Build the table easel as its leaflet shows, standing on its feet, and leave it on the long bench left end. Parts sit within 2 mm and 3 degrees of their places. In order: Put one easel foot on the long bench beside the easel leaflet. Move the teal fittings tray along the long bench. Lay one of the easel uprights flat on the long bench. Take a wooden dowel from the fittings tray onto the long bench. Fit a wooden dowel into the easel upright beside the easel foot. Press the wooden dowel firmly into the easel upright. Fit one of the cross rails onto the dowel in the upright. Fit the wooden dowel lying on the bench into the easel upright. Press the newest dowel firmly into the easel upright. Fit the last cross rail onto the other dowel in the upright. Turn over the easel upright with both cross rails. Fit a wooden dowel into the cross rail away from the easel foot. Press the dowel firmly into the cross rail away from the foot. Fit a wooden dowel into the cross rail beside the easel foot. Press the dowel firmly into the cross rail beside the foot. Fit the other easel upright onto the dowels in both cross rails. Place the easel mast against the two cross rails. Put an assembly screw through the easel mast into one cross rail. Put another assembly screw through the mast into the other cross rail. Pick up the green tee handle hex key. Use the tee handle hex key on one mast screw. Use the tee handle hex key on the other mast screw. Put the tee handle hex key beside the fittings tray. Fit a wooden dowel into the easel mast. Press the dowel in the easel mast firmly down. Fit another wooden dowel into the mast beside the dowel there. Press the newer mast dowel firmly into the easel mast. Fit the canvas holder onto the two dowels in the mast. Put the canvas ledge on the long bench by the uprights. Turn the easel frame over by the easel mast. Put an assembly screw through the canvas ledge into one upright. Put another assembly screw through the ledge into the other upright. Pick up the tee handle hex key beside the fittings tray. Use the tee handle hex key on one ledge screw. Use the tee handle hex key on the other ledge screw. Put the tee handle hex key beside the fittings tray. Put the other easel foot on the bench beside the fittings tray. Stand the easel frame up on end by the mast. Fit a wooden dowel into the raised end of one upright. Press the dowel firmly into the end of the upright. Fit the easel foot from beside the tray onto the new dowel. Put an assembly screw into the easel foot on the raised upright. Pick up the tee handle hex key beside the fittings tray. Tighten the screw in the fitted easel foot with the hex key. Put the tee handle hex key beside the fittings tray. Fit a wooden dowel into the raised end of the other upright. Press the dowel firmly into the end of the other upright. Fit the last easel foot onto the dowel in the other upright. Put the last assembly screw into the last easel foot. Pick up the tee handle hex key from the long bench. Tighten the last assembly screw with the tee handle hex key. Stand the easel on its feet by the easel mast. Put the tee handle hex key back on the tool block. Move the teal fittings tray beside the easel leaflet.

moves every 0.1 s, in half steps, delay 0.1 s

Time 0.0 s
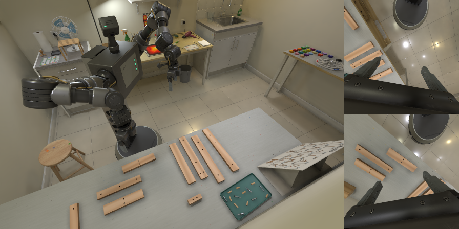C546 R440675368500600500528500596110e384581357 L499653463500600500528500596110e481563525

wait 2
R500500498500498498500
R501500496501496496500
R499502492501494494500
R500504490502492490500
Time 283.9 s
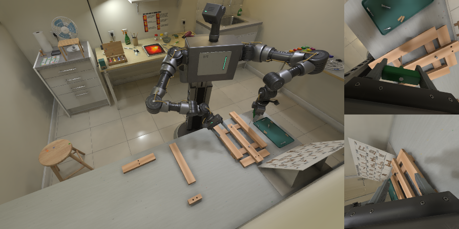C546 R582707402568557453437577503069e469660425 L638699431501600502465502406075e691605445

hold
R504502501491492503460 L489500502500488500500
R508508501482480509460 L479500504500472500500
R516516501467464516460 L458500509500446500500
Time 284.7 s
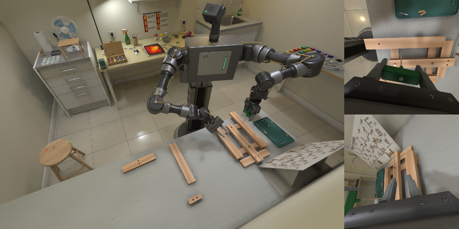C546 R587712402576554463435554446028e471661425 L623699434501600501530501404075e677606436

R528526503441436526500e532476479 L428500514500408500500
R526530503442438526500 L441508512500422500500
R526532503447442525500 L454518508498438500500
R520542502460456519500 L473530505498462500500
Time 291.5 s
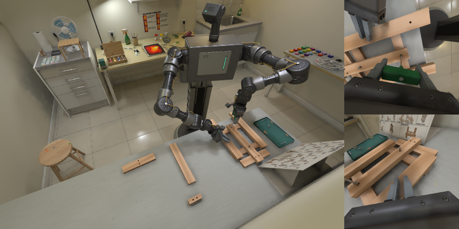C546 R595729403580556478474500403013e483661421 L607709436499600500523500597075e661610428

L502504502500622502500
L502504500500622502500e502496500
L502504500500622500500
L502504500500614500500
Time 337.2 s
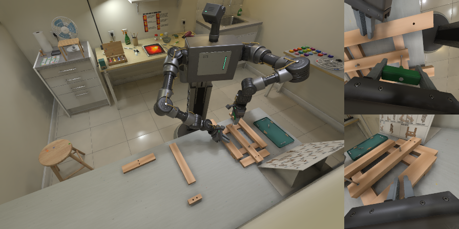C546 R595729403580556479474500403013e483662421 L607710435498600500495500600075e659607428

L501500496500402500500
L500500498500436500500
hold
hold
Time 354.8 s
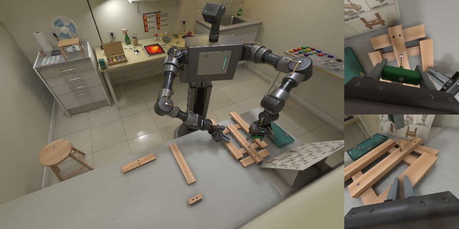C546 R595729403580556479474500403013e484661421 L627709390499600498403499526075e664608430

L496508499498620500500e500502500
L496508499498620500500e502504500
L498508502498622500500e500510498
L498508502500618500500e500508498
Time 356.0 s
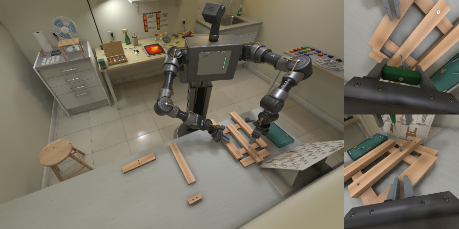C546 R595729403580556479474500403013e484661421 L626710392499600501568500574075e662605429

hold
hold
L500502498500498500500
L500498498
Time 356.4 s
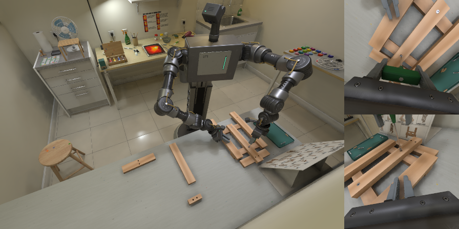C546 R595729403580556479474500403013e484661421 L626710392498600501568500574075e662605429

L500494498
L500490498500492500500
L498492498500454500500
L499496496500412500500
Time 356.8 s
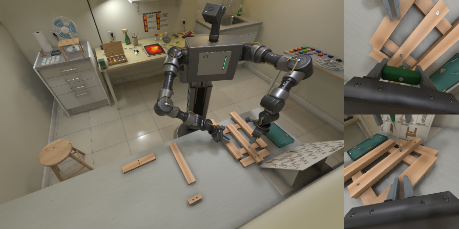C546 R595729403580556479474500403013e484661421 L626708392498600501559500581075e663605430

L499500494500388502500
L499500494500382502500
L501502494500382500500
L501500494500382500500
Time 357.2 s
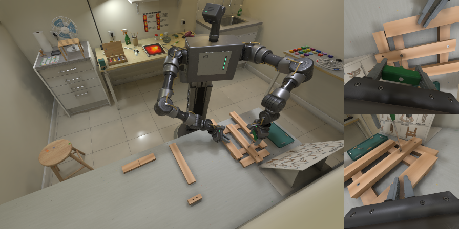C546 R596729403580556479474500403013e484661421 L626708391497600499494500600075e666609430

L501500494500384500500
L503498494500384500500
L505500497502384500500e508516501
L507502497502380500500
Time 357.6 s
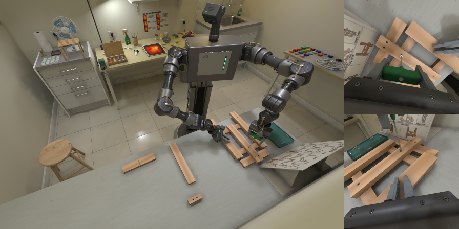C546 R595729403580556479474500403013e484661421 L626708390498600498418500557075e668615430

L504502499500382500500e504508501
L504502499500382500500e502500500
L504500499500382500500e498492500
L504500499502382502500e498496500
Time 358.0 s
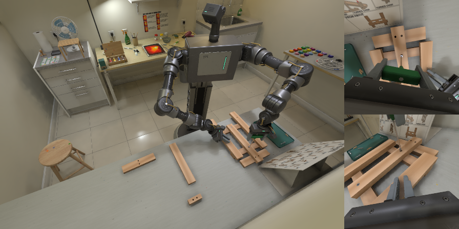C546 R595729403580556479474500403013e484661421 L627708390500600497402499479075e669616430

L504500501500384500500e498494500
L504502501500382500500e498498500
L502502502502382500500e498496500
L502500502502380500500e494498497
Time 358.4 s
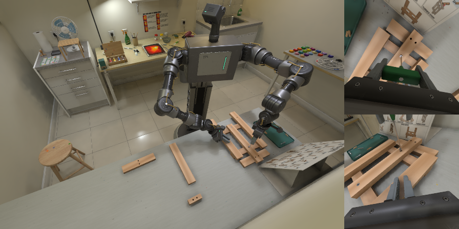C546 R596729403580556479474500403013e484661421 L628708391501600497439499421075e668615430

L501498504502382500500e498494500
L499500504500382500500e500496500
L499502504500382500500e500498500
L498498502500382500500e502496500
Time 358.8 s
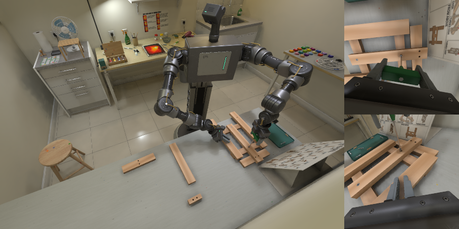C546 R595729403580556479474500403013e484661421 L628708392502600499516499401075e667615430

L497502504502382502500e500500500
L497500504502382502500e500502500
L498500502502382500500e502502500
L496500501500388500500e500498500
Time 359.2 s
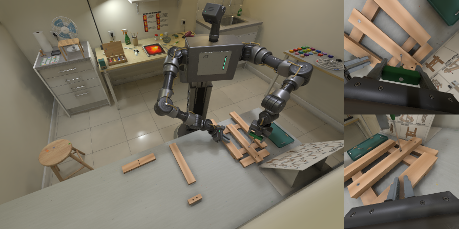C546 R596729403580556479474500403013e484661421 L627708392501600501588500452075e667615430

L496500499500426500500
L498500500
hold
L502500498500498500500
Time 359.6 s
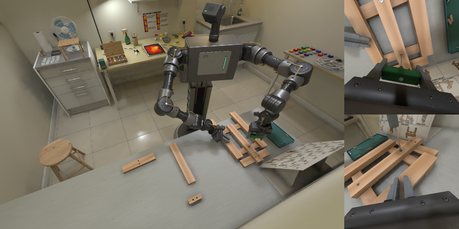C546 R595729403580556479474500403013e484661421 L627708393500600502599500483075e667615430

L500500498
hold
hold
L500506498
L500512498
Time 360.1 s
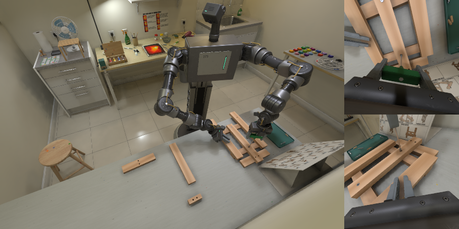C546 R595729403580556479474500403013e484661421 L627708392500600502599500484075e667615430

L500514498
L502510498500508500500
L502506498500546500500e494490499
L505506497500588500500
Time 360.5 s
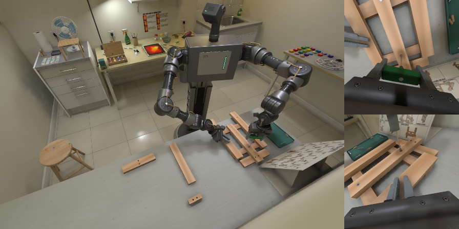C546 R595729403580556479474500403013e484661421 L627710392500600502598500479075e667615429

L505506497498614500500
L505506497498618500500e486476498
L503506494500622498500
L503508494500622498500
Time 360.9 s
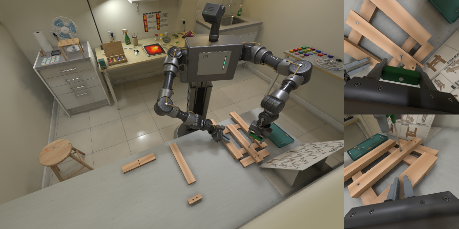C546 R595729403580556479474500403013e484661421 L628710392501600501559500419075e665610429

L503510494500622498500
L501510494498622500500e494496499
L501510494498622500500e502506500
L501510492500622500500e502504500
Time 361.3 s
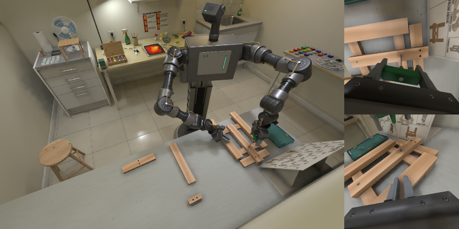C546 R595729403580556479474500403013e484661421 L628710391502600499481499402075e664608429

L499510494500622500500e504506501
L497510493498622500500e500500500
L497510495498622500500e504506501
L495510495498622500500e502502500
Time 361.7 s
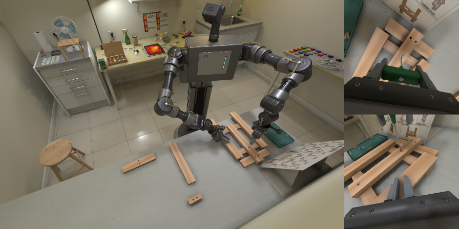C546 R595729403580556479474500403013e484661421 L627710391500600498415499447075e664608429

L494510497498622500500e500510498
L494510497498622500500e500508498
L494510499500622500500e506508501
L496510499500624502500e504506501
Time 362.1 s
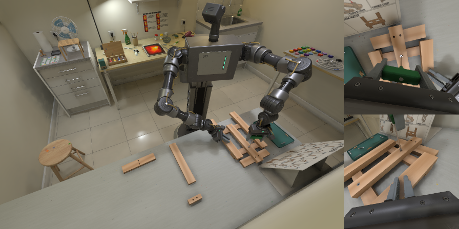C546 R595729403580556479474500403013e484661421 L626710390499600498403500524075e664608429

L496510499500624502500e504506501
L496510501500622502500e506506501
L497510504498622500500e504504501
L497510504500622500500e504504501
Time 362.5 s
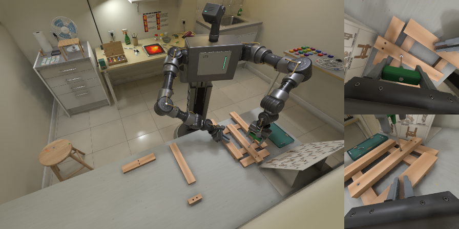C546 R595729403580556479474500403013e484661421 L626710391498600499452500588075e664609429

L500510502500624500500e496506497
L500510502500622500500e496508497
L502510502500622500500e498500500
L502510502500614500500
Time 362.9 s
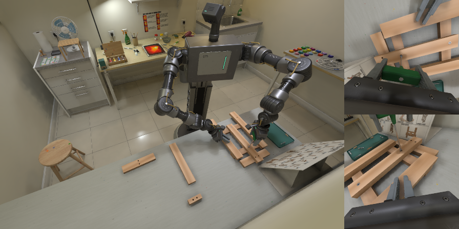C546 R595729403580556479474500403013e484661421 L626710392498600500531500595075e664608429

L502510500500578500500
hold
hold
R498512500 L500510498502504502500
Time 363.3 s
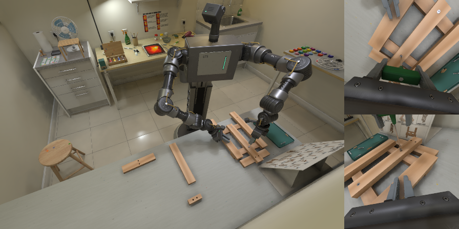C546 R595729403580556479474500403013e484661421 L626710392499600501568500574075e663607429

hold
hold
L498510498500502500500
hold
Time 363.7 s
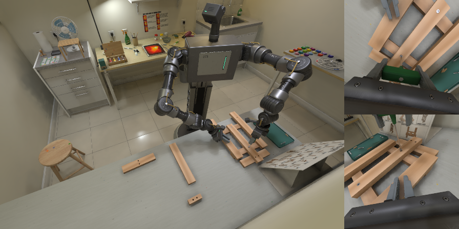C546 R595729403580556479474500403013e484661421 L626710392498600501568500573075e663607429

hold
L500506498500500502500
L500500498500498502500
L498494498
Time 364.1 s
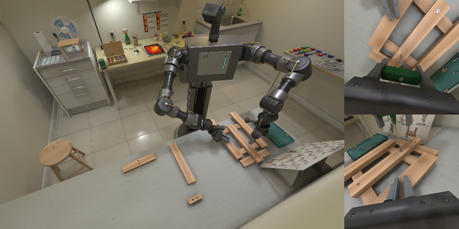C546 R595729403580556479474500403013e484661421 L626710392499600501568500573075e662607429

L498490498500492500500
L496492497500456500500
L497496495500414502500
L501502494500388502500
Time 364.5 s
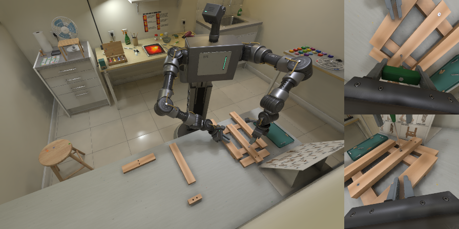C546 R595729403580556479474500403013e484661421 L625709392498600501553500585075e664608430

L503502494500382500500
L503502494500382500500
L501500494502382500500
L501500494502382500500
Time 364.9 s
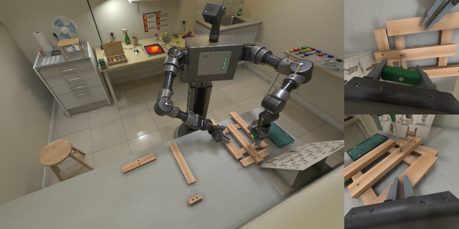C546 R596729403580556479474500403013e484661421 L626709391497600499485500599075e667612430

L503502494500384500500
L505502495500384500500
L505502497500382500500e506510501
L505500497500380500500e500496500
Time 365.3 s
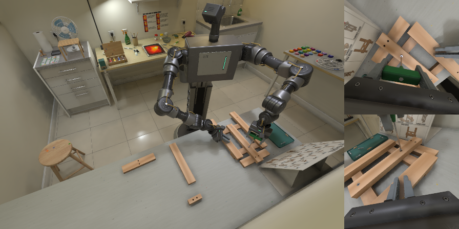C546 R595729403580556479474500403013e484661421 L627709390498600498413499549075e669618430

L502500498500382500500
L502500498502382500500e498494500
L504500501502384500500e498494500
L506498501500382500500e498488500
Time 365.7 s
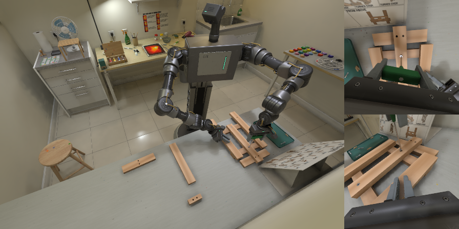C546 R595729403580556479474500403013e484661421 L627709390500600497402499480075e669617430

L504500503500382500500e498488500
L504500503500382500500e498492500
L501502504502384500500e498496500
L501500504502384500500e500498500
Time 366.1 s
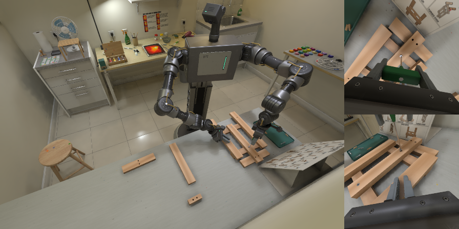C546 R596729403580556479474500403013e484661421 L628709391501600498447499415075e668616430

L501502504502382500500e500496500
L499502504502382500500e500498500
L499502504500382500500
L498500502500380500500e502500500
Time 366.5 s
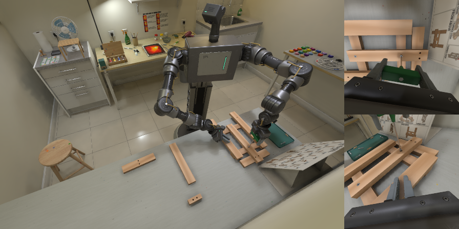C546 R596729403580556479474500403013e484662421 L628709392502600500535500406075e667616430

L498500502500382500500e502496500
L496498501502382500500e500492500
L496502501502390502500
L496500499500428500500
